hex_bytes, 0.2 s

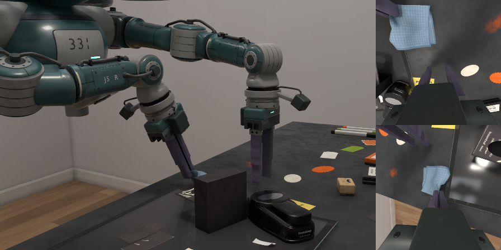R -9 260 818, 33 92 23, -52 38 -76, 3. L 140 267 805, -1 100 0, 58 0 81, 35. Camera 300, -1 20 98, 100 3 0

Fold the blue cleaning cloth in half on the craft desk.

80F8577909AD7FC83DF64800800800800800800CDF
